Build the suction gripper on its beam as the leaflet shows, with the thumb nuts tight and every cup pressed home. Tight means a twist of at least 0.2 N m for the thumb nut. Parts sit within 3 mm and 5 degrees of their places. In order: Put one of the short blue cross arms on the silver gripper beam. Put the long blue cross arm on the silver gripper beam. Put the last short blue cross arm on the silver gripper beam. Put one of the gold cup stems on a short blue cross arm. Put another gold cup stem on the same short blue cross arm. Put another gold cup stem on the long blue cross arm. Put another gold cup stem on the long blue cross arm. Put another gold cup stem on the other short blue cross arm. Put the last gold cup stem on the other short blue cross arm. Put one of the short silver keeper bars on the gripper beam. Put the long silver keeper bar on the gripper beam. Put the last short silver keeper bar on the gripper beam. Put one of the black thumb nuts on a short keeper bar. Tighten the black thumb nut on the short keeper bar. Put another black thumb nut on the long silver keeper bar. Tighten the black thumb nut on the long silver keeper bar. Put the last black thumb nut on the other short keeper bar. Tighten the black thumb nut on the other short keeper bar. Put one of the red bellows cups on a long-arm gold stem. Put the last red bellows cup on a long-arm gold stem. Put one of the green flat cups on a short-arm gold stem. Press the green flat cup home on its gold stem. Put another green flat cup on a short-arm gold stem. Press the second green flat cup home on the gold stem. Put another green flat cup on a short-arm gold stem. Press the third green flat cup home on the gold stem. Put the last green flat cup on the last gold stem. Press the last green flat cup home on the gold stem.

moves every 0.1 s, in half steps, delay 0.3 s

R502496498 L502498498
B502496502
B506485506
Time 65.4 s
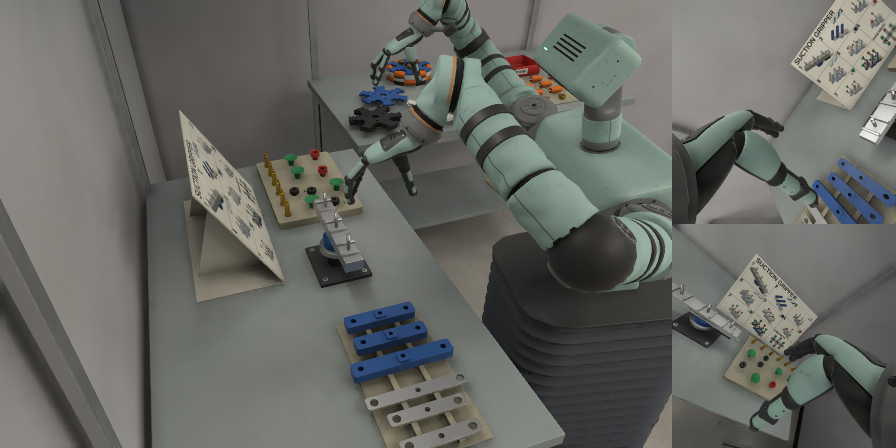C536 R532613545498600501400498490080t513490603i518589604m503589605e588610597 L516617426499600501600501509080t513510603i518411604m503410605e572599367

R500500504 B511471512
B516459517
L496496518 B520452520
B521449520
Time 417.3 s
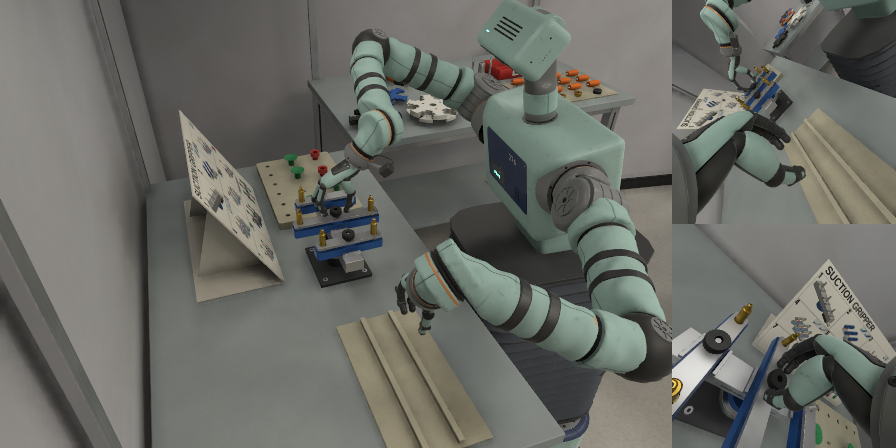C536 R495661484497600502405498470033t512516604i518562605m503563605e518604564 L528658399500600502532501405036t513485604i518436605m503437605e600643370

R500498502498408500500e489570532
R500498502500408498500e488568512
R500498502500406498500
R502498502498406498500
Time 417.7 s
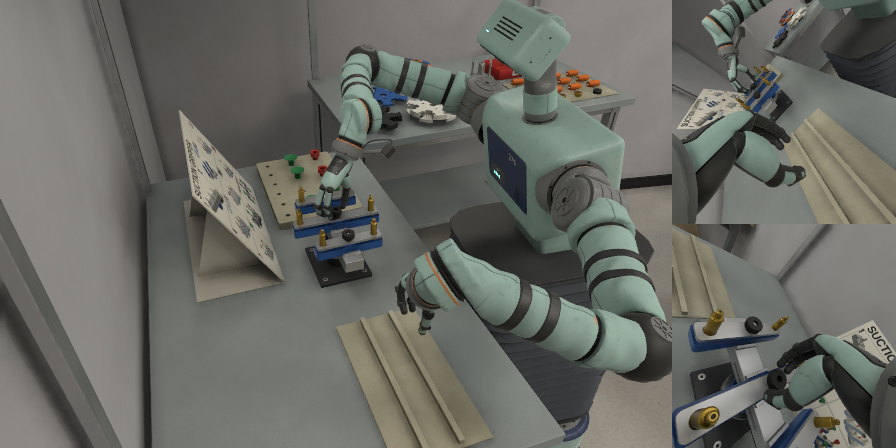C536 R494661482497600500440498420033t512516604i518562605m503563605e516614574 L528658399500600502532501405036t513485604i518436605m503437605e600643370

R502498502498408498500
R502498502500408500500
R502498502500414500500
R504498500500426500500
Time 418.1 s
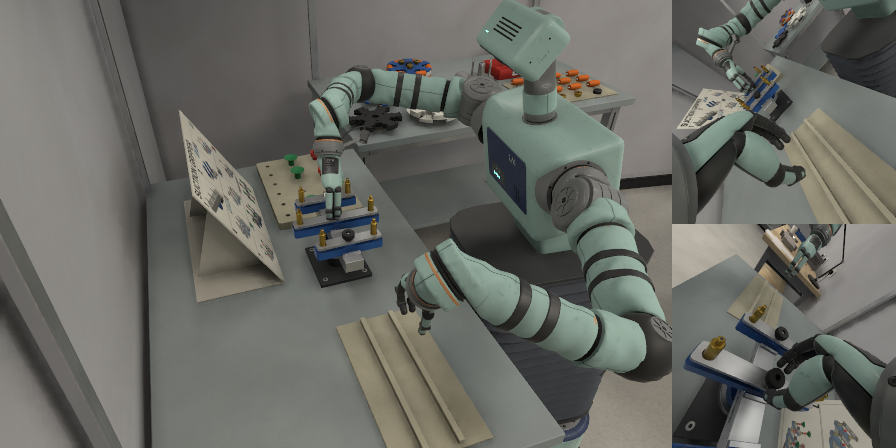C536 R494661481498600498507499400033t512516604i518562605m503563605e513627574 L528659399500600501532501405036t513485604i518436605m503437605e600643370

R504498502502442500500
R504496502502456500500
R504496502500474500500
R504498502500490500500
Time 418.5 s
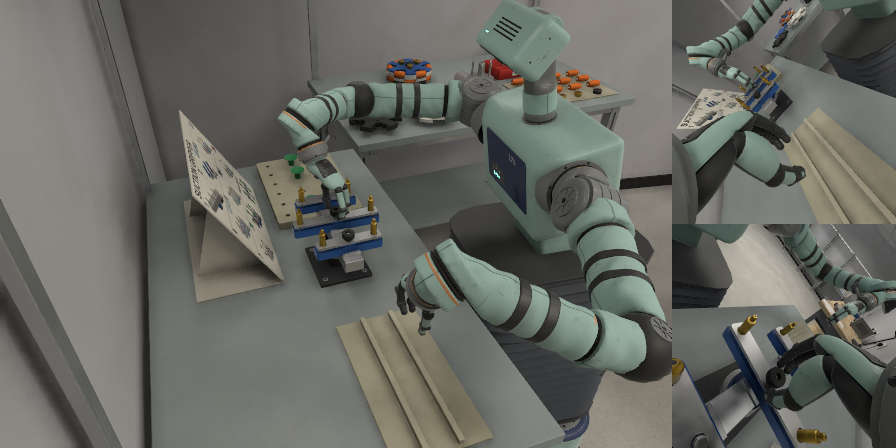C536 R495661479500600497569498428033t512516604i518562605m503563605e512632559 L528659399500600501531501405036t513485604i518436605m503437605e600643370

R502498504
hold
hold
Rt500504500i500495500m500496500
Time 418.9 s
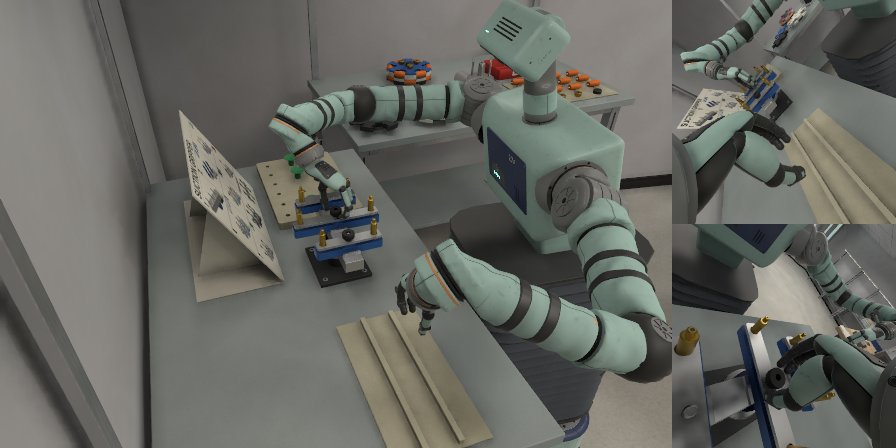C536 R495661479501600497580497440033t512516604i518562605m503563605e512631555 L528659399500600501531501405036t513485604i518436605m503437605e600643370

hold
Rt500504500i500495500m500496500
Rt500503500i500495500m500496500
Rt500503500i500495500m500496500
Rt500500501i500499500m500496501
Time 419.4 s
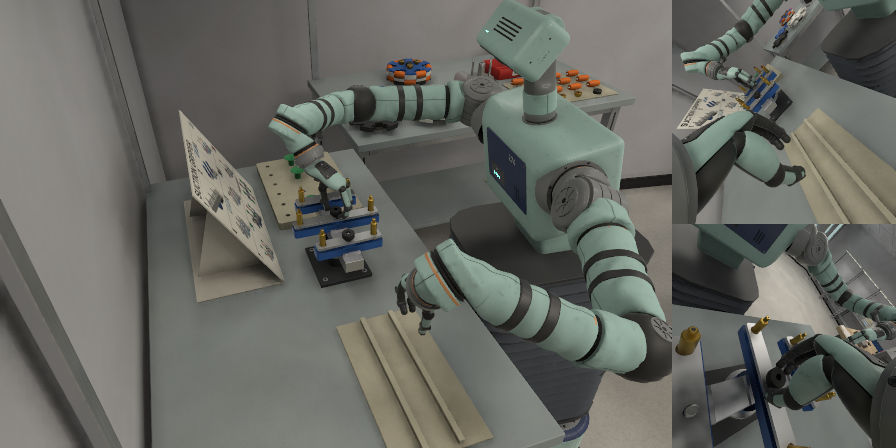C536 R495661479501600497580498440028t512519604i518559605m503560605e512631555 L528659399500600501531501405036t513485604i518436605m503437605e600643370

Rt500498501m500496501
Rt500498500m500495500
R502498502500506502500m500494500
R502496502500516502500t501504499i499498499m500499499
